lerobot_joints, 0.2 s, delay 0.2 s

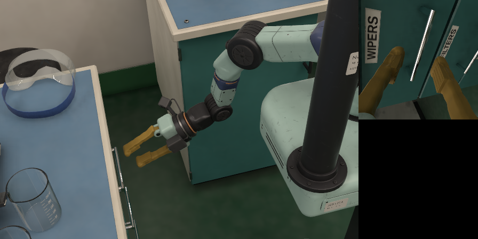R joints -44 98 70 129 56 -79, 264 401 83, 0 90 -44, 0 -44 -90, 38. Torso joints 672. Camera -449 408 889, 70 -11 -71, -23 -97 -7
{"j1.pos": -44.4, "j2.pos": 97.6, "j3.pos": 70.0, "j4.pos": 129.2, "j5.pos": 55.9, "j6.pos": -79.5, "grip.pos": 38, "t1.pos": 672.3}

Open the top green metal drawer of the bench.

{"j1.pos": -44.5, "j2.pos": 93.2, "j3.pos": 75.5, "j4.pos": 129.9, "j5.pos": 56.5, "j6.pos": -80.5, "grip.pos": 38, "t1.pos": 657.4}
